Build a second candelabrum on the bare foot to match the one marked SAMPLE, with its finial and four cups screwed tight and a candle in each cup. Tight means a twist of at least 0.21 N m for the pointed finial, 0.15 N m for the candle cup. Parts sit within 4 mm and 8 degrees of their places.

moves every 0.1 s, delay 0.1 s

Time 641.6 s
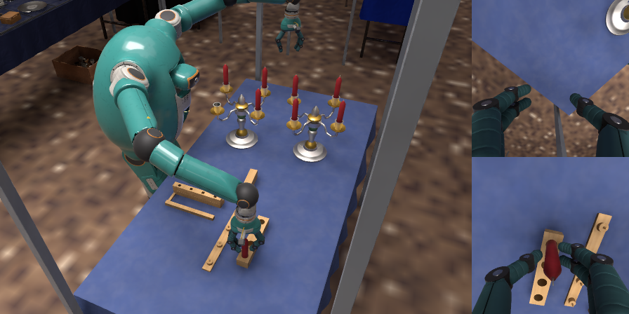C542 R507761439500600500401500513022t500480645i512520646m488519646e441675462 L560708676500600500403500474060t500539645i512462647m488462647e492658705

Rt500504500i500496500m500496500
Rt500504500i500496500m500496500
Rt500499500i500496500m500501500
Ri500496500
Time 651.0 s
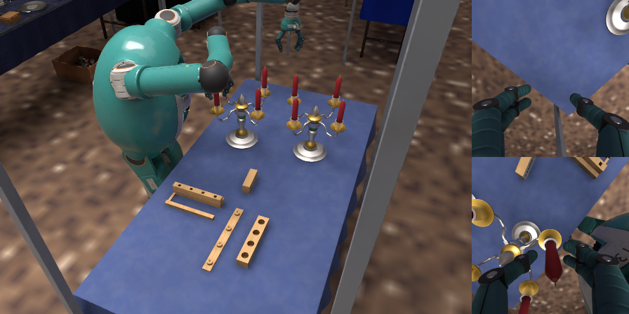C542 R481710582496600500403496476039t500471645i512527647m488528647e484649508 L560708676500600500403500474060t500539645i512462647m488462647e492658705

R506495475t500496500i500505500m500504500
R507496467t500487500i500513500m500513500
R508498461t500485500i500515500m500515500e477500465
R509501454e471501461
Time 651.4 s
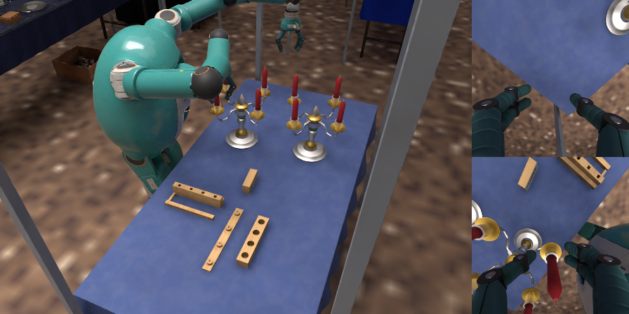C542 R484708572496600500403496476047t500467645i512532647m488531647e478649497 L560708676500600500403500474060t500539645i512462647m488462647e492658705

R509504449
R509505446
R509504444
R508504444
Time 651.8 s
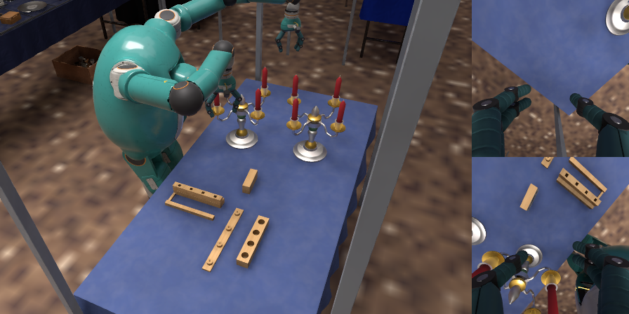C542 R488709550496600501403496476069t500456645i512543647m488543647e464651480 L560708676500600500403500474060t500539645i512462647m488462647e492658705

R507504444
R508504443
R508503444
R506503450
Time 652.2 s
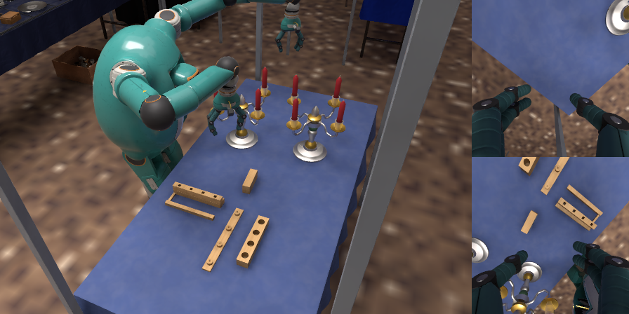C542 R492711525496600501403496476070t500456645i512543647m488543647e447653467 L560708676500600500403500474060t500539645i512462647m488462647e492658705

R505503459
R504502472
R502501484e492496498
R501501494
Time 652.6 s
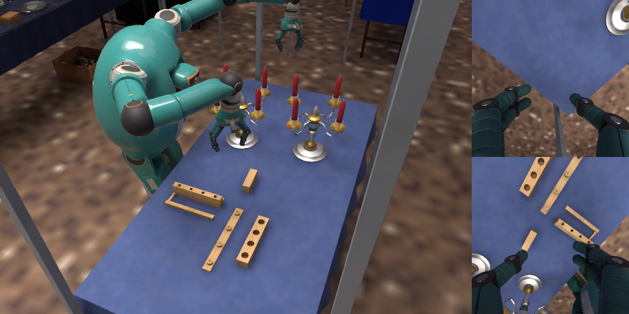C542 R494712507496600501403496476070t500456645i512543647m488543647e436653463 L560708676500600500403500474060t500539645i512462647m488462647e492658705

hold
hold
hold
hold
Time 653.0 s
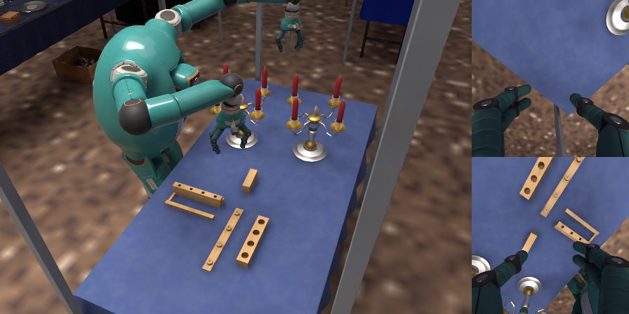C542 R495712506496600500403496476070t500456645i512543647m488543647e435652463 L560708676500600500403500474060t500539645i512462647m488462647e492658705

hold
hold
hold
hold
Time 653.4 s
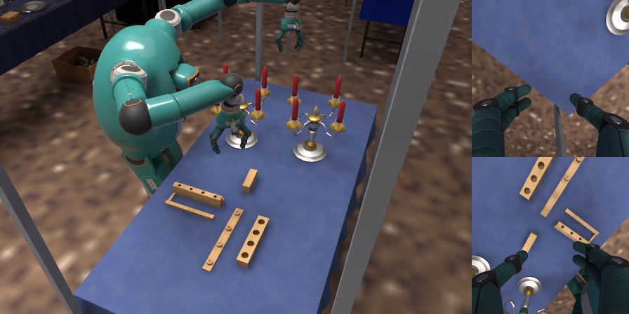C542 R495713506496600500403496476070t500456645i512543647m488543647e435652463 L560708676500600500403500474060t500539645i512462647m488462647e492658705

hold
hold
hold
hold
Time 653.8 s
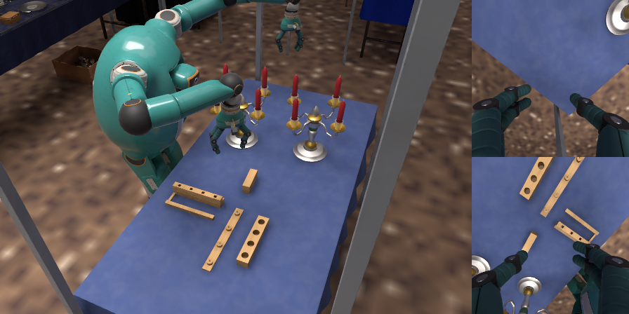C542 R494713506496600500403496476070t500456645i512543647m488543647e435652463 L560708676500600500403500474060t500539645i512462647m488462647e492658705

done
